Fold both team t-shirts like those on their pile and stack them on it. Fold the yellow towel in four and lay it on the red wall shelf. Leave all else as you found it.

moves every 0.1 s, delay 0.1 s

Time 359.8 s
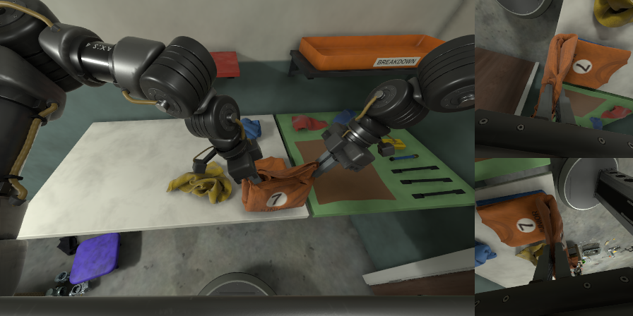C548 R550591320457590493512498401006e635522294 L512591315543590503489502599007e423520326 E500549

R498503519497500499500 L498503519497500500500
R498501521497500499500 L498502520
R497502522 L498502521497499499500
R497504523497500500500 L498504522497500499500
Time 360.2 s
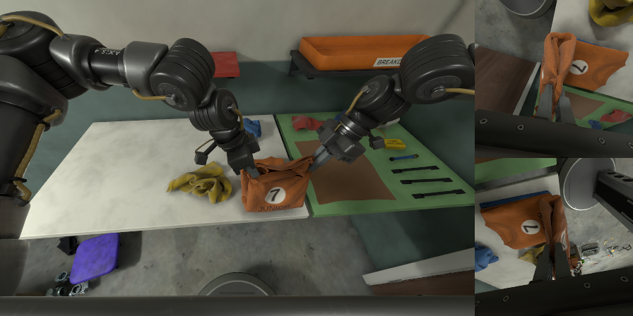C548 R550593327458590489512493401006e631523299 L512593322544590499489506599007e420523327 E500549

R497507523496500500500e484499515 L498506525496500499500
R498509524496500500500 L498507526496500500500
R498509523497500499500 L498508525496499500500
R497509524496500499500 L499509523496499500500
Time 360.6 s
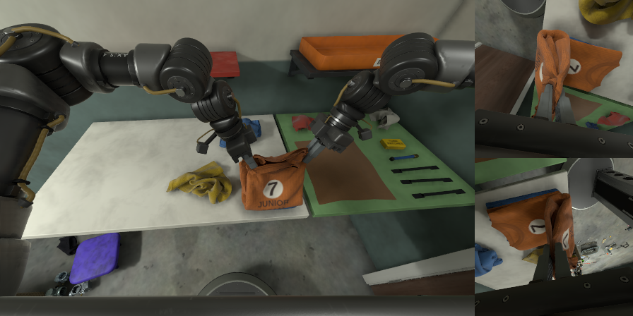C548 R549595336458589485511489401006e625523304 L511595331545589495489511599007e419527328 E500549

R497511524496500499500 L498512522496500499500e502507502
R497513523496500500500 L498514522496500499500e503507502
R497516521496500500500 L498516522496500499500e505511503
R497517519496500499500 L498517520496500500500
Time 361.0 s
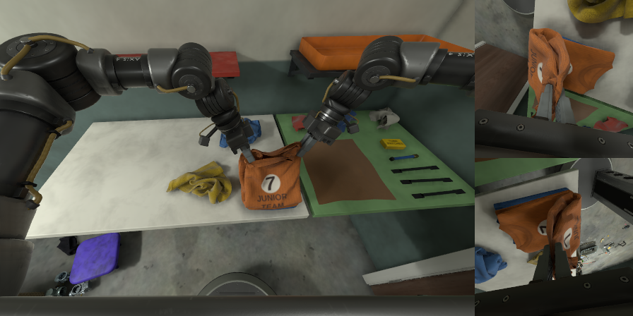C548 R548600345459589480512483402006e617524311 L510599340545589490489517598007e420530329 E500549

R497518519496500499500 L497518519496500500500
R498518519496501499500 L497520518496500500500
R498519518496501500500 L497520517496499499500
R498520516496500500500 L497521515496499499500
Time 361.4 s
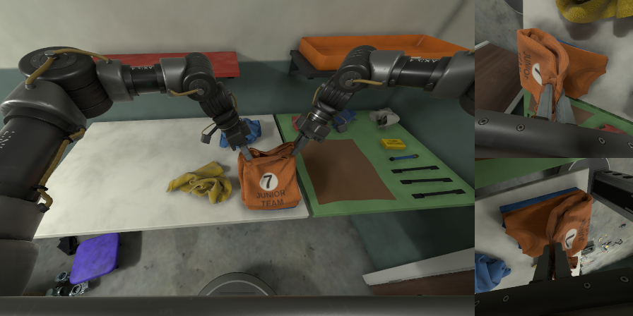C548 R547607353459588475511477403006e609528318 L509607348545588484489523597007e423535330 E500549

R499522515495500499500 L498522513495500499500
R498522513495500499500 L499522511495500500500
R499522511495500499500 L499522510495500500500
R500522509496500499500 L500521510496500499500
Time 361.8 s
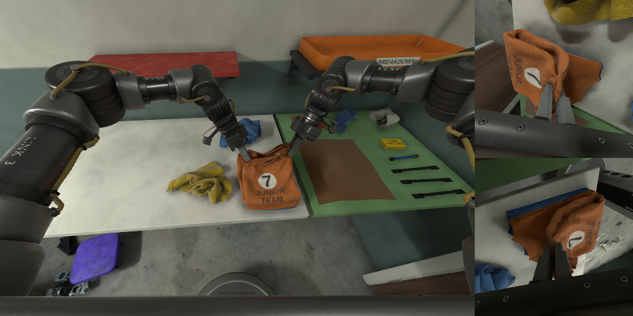C548 R546615359460586469511471405006e599533324 L509615353546586479489529595007e426541331 E500549

R500522508496500499500 L500521510496500499500
R500522507495500500500 L501520509495500499500
R501522505495500500500 L501520506495500500500
R501518504496500499500 L500517504496500500500
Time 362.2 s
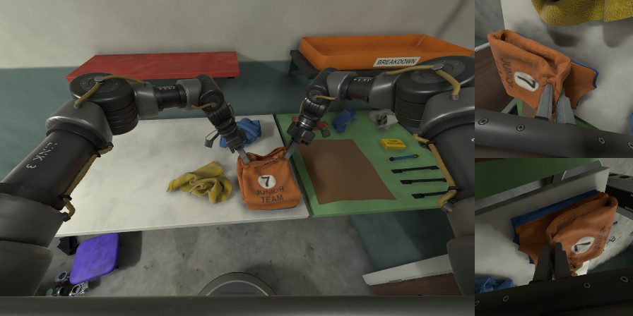C548 R546623362460584464511465407006e590539328 L509623357547584473490535593007e432547332 E500549

R501512502498500499500 L499513502
R500505501
L499502500500499500500
L500500499
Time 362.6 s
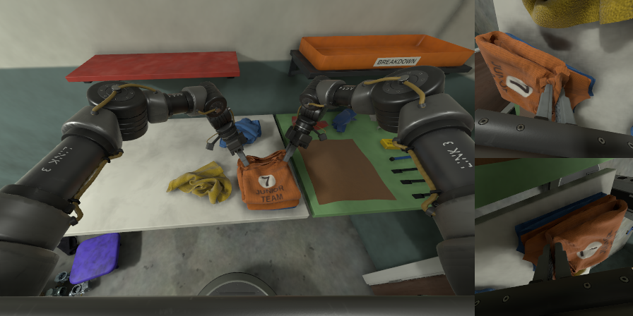C548 R547629363461583461511462408006e584543330 L509629358547583470490538592007e436551332 E500549

hold
hold
L500500500
hold
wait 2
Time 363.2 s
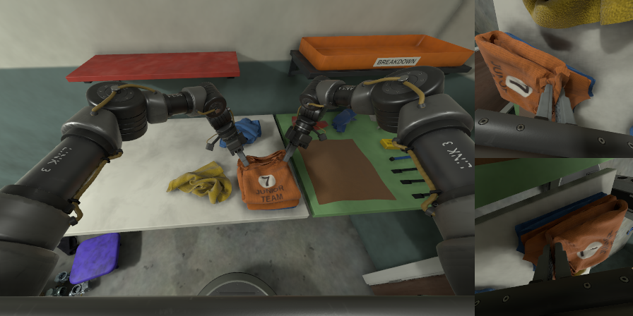C548 R546629364461583461511462408006e584543330 L509629358547583471489539592007e435551332 E500549

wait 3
R500501501 L500501501
R500503503501500500515 L499503504501500500514
R499504506502500500500 L499504507502500500500
R500503509503500500528 L499503510503500501527
R499501513505500501500 L499502513505500501500
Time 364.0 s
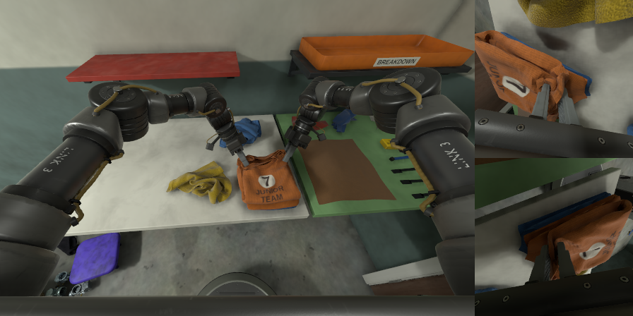C548 R546630365461584462511463408021e584544330 L508630360547583472489537592023e436551332 E500549

R499499515507500501515 L498500516507500501513
R497498518508500501500 L497498518508500501500
R497497520509500501500 L496496521509500501500
R496497523509500501500 L495494523510500501500
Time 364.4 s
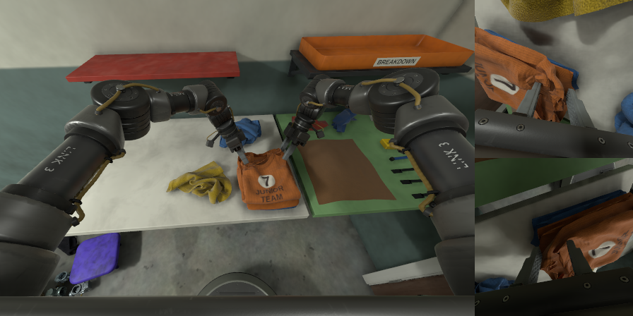C548 R546630371460586470511472405043e583544330 L508630367546586479489529595043e437550332 E500549

R496495525510500501500 L495492524511500501500
R496486520512500501500 L497485519512500501500
R497475513514500502505 L499477512514500502505e486478499
R499466504513501502500 L500467505513500502500e483471498
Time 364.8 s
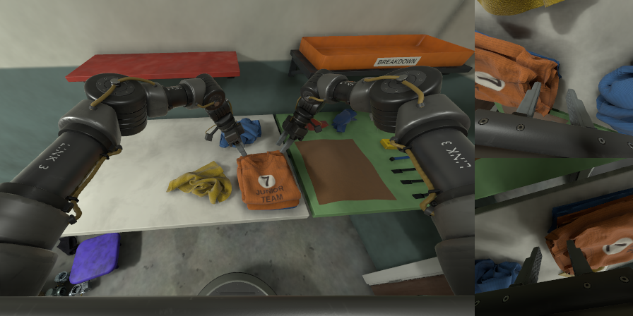C548 R544626379459589482512486402043e583543329 L506626374545589492489514598043e437547331 E500549

R500464499510501501500 L500464500510500501497
R500470498507500501497e523477489 L499469499507500500500
R499479499505500501500e514483492 L499479499504500500500
R499490500 L499489500
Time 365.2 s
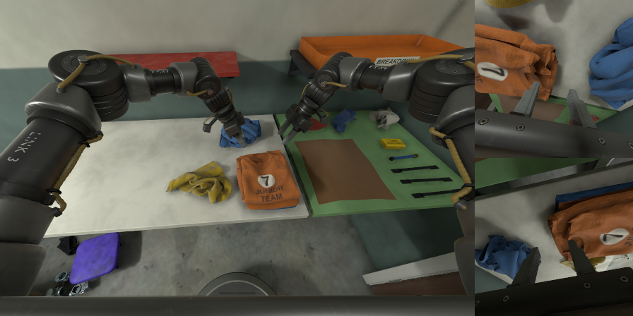C548 R544614380457590494511499401045e595534326 L506613376544590504489501599045e430537331 E500549

hold
hold
hold
hold
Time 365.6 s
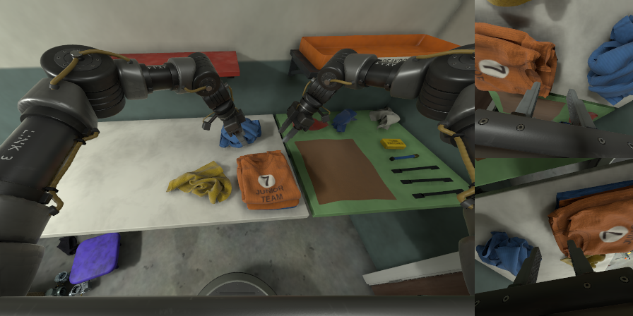C548 R544612380457590496511501401045e597532324 L506611375543590505489500599045e430535331 E500549

hold
hold
hold
R500500501502497497500 L497499499501503503500
R500500503504494494503 L494498498502506505500
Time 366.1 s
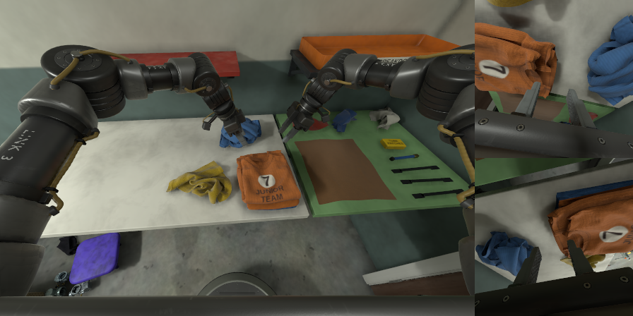C548 R544612380457590496511500401045e597532324 L506611375543590505489500599045e430535331 E500549

R500500505506490490500 L490495497504510508500
R501501505508489487500 L487494496504513509500
R501501506509487486494 L486493496505515511500
R502501507510487486500 L485494495504515512500
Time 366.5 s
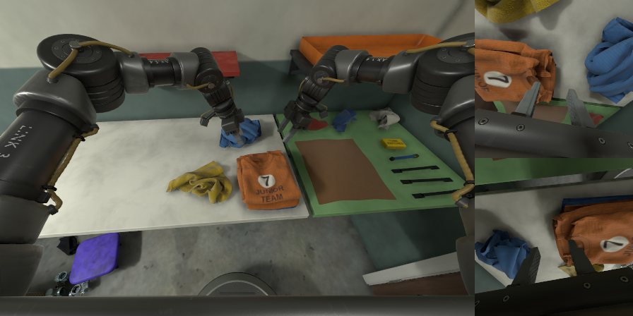C548 R544612382468595498522505403048e591528326 L503610374536593504501496600045e432530330 E500549

R502501508510487486500 L486494495504515512500
R502500508509487486500 L485494495504514511500
R501501508509487485500e479495503 L485494494505514511500
R500500509509487486500e483499503 L484494493505514511500
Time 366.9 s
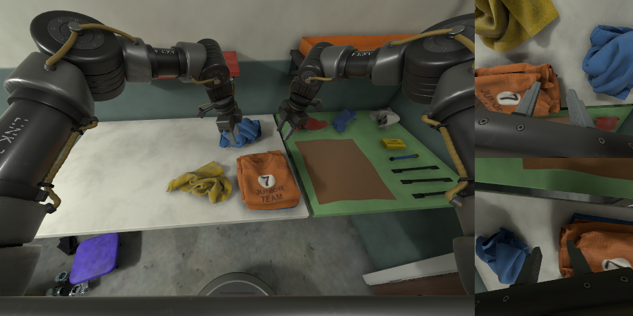C548 R545613384483598505538511408042e583524326 L498608373523597503519492598045e437523328 E500549

R500501509510487486500e484500503 L484494493505515511500
R501500510510487486496e485499502 L484494494504515511500
R501500510510487486500e483500503 L484494494504515512500
R500499510509488486500e487503502 L483495494504514512500
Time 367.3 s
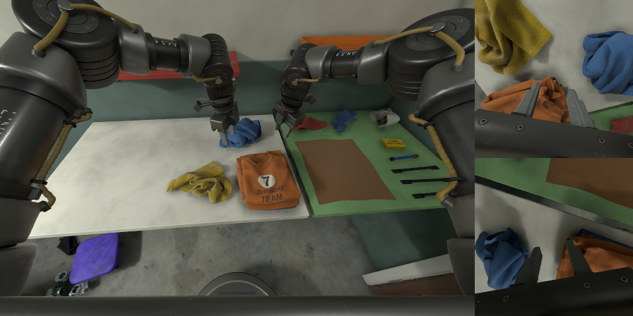C548 R545613388502598518559513420039e576523327 L491605370509599507542490590045e439516326 E500549

R500500509509488486500 L484496494505514511500
R500500509509487486500 L483495495505514511500
R500500510509487486500 L483495494504514511500
R499499510510487486503e491505502 L482495494504514512500e507483491
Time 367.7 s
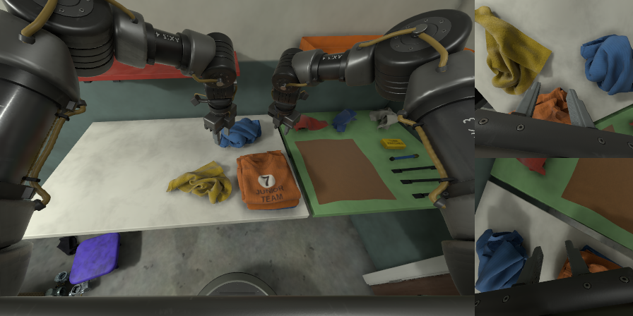C548 R545613392516594531573509433038e571523328 L484603368495599513560492580045e442510323 E500549

R499499509510487486500e496510503 L482496493504515511500
R500499509509487487497e498511503 L482497494505515511500e500489494
R499501511507486491500 L483496494507516508500
R496502511505485495493 L483496495508517504500
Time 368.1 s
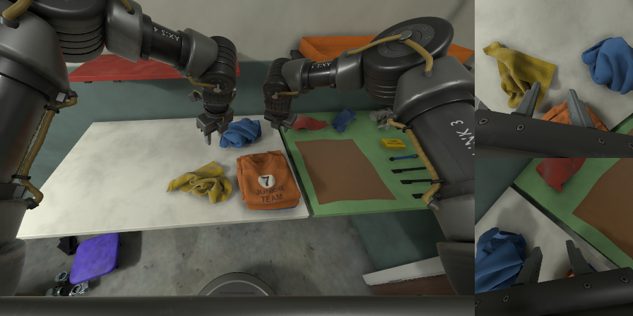C548 R545613396526585546585502448041e568526329 L477602366484596521575498566045e443505320 E500549

R496504511504485498500 L482495495509518502500
R495505511503485500500 L481495494509519502500
R495506511503484501500e519508501 L482495492509519501500
R495507511503484500500 L482495491509519501500e461497497
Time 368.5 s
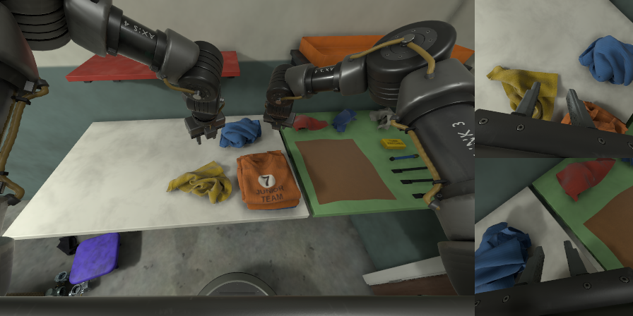C548 R544614400520581556594501466034e572527329 L471600364486592536589496545045e435500318 E500549

R495508511503484500500e521512500 L481495490509518501500e458501497
R495509511503484500500e523515500 L479496489509519501500e458502495
R496510510503484500500 L478496488509519501500e453507494
R496511510503484500503 L479496488509519501500e450510493
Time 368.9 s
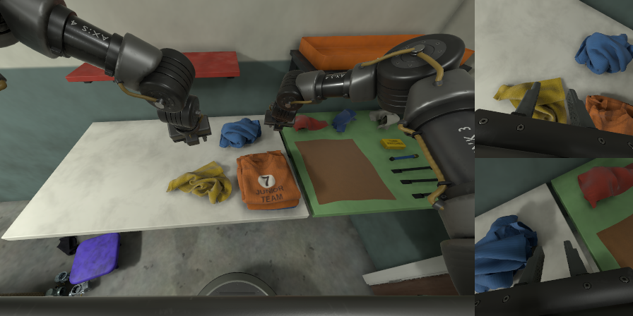C548 R542617405507579561599501487034e579532329 L463598360496587549598493521045e420499316 E500549

R496512510503484501500e518515499 L478496488509518501500e449513491
R495512511503484501495e519520499 L477497488509519502500
R495512511503484500500e517520498 L478498487509519502500
R495513511503484500493e511517499 L479498487509519501500
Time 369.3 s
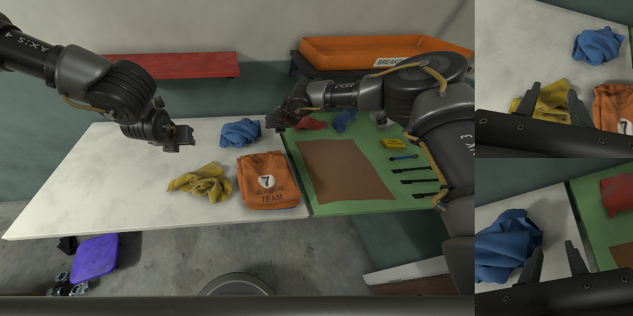C548 R540622409493576564600501508037e586538329 L454597355508580559600494494045e400504313 E500549

R495513511503484500500 L478498486509519501500
R496511510503484500500 L477498486509518501500
R496508508502487500500e507515499 L481498488507515501500
R498506506502491501500e507516500 L487497491505511500500
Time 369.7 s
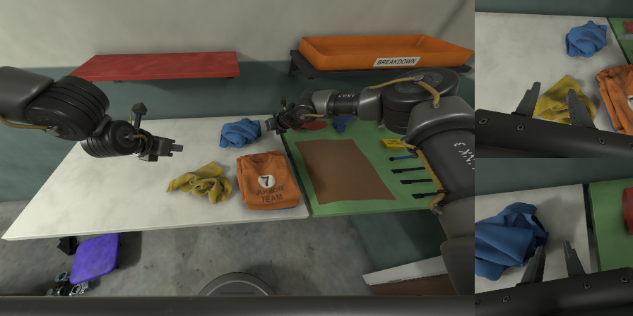C548 R538627413480574564596500529030e589544329 L446596350523573565595498469045e376514303 E500549

R499504503501495501500e505511499 L495498495503506500500
L499499498
hold
hold
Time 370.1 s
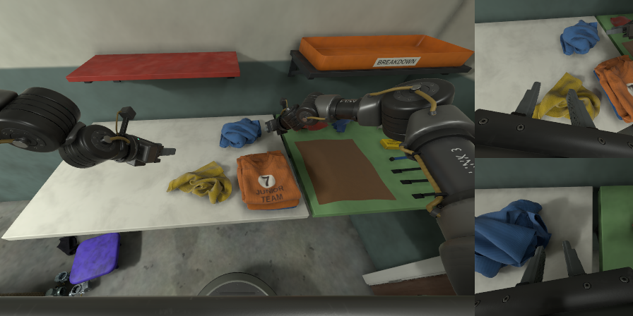C548 R538629415474573563593500538030e591548328 L442596347529570566591500460045e365520296 E500549

hold
R498501500499501504500
R497502502498503508500
R496503503496504513500
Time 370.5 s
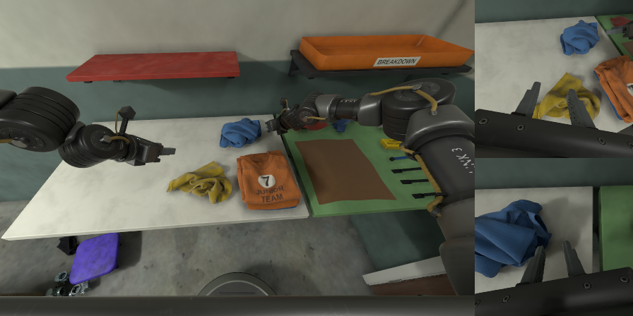C548 R538628415474573563593500538030e591548328 L443595347529570566592500460045e365520295 E500549

R494502504495505516503
R493503504495505518500
R492502504495505518500
R492503504495505518496
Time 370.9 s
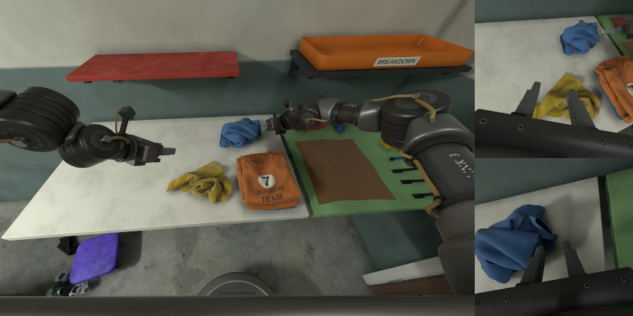C548 R535630416463570561593522531033e593554327 L442595347529570566592500460045e365520295 E500549

R492502505495506519495
R492503504495506519500
R493502504495505519500
R493502504495505518500
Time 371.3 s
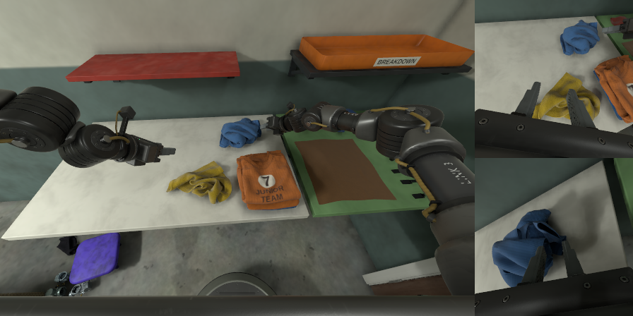C548 R532631418452565559587543523028e595562326 L443595347529570566592500460045e365520295 E500549

R493502504495505518500
R492502504495505518500
R493502504495505518500
R495501503496504515500
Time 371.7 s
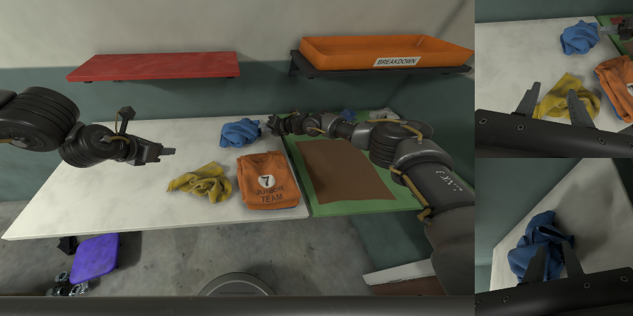C548 R529632420440555559573567512028e595570325 L442595347529570566592500460045e365520295 E500549

R496501502497503511500
hold
hold
hold
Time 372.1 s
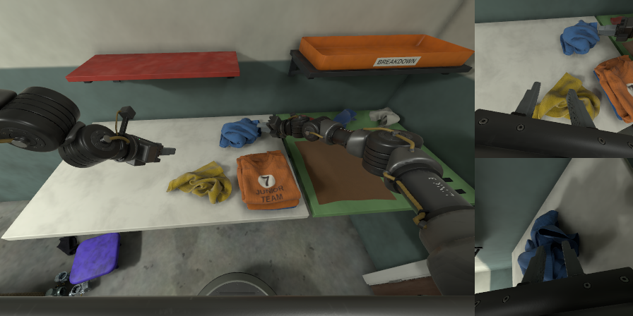C548 R527632421435547559562578505028e594575324 L442595347529570566592500460045e365520295 E500549

hold
R495503505500501500503
R490506510500501500496
R487509512500500500500
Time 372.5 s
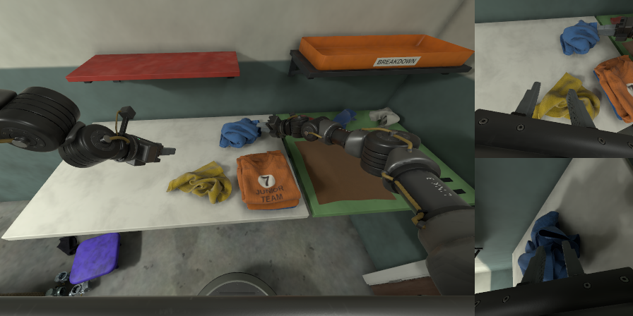C548 R526633422435547560562578505031e593575324 L442595347529570566592500460045e365520296 E500549

R489509512
R493506507
R497502503
hold
